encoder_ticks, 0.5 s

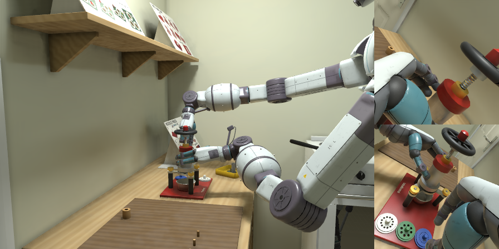R joints 91 38 -78 50 117 -80 -87, 836 -313 168, 0 0 -100, -5 100 0, 15, tips 22 33 153, 23 83 155, 9 54 93. L joints 48 6 -59 93 -41 -82 151, 768 -127 152, 86 -37 -34, -40 -92 0, 68, tips 21 -14 153, 34 -102 154, 9 -103 155. Torso joints 524. Base. Camera 282 1089 457, 37 -92 -12, -93 -37 -1
3087,2479,1159,2614,3375,1133,1063,15,22,33,153,23,83,155,9,54,93,2590,2113,1375,3102,1580,1118,3769,68,21,-14,153,34,-102,154,9,-103,155,524,0,0,2048

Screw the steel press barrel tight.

3088,2479,1159,2615,3374,1133,1064,15,22,33,153,23,84,155,9,54,93,2623,2007,1364,2972,1511,925,3851,68,21,-15,153,34,-102,154,9,-103,155,524,0,0,2048
